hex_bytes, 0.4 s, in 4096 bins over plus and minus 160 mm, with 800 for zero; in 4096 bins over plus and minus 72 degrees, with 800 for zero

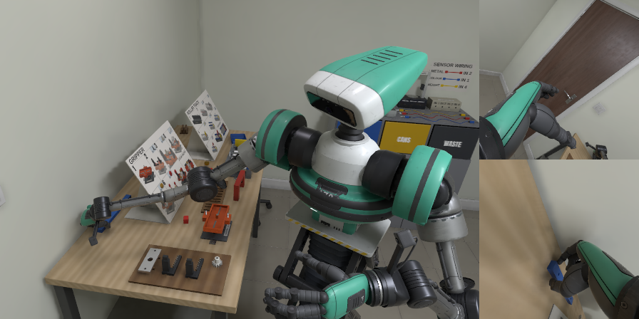R -499 829 1001, 15 79 60, -99 9 14, 21, tips 15 22 124, 15 72 125, 6 45 70, -10 41 61, -22 40 56. L 99 460 434, -84 10 54, 54 2 84, 96, tips 15 12 123, 21 -106 124, 4 -106 125, -13 -107 122, -28 -104 102. Base. Camera 1686, 1 47 88, 100 -3 0

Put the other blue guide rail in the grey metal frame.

67F7E5800800800800C6D7FE7EE80D80080080080A7F880D8018048207FC7FB818800800800800800800000800800800800800800800800800800800800800800800800800800
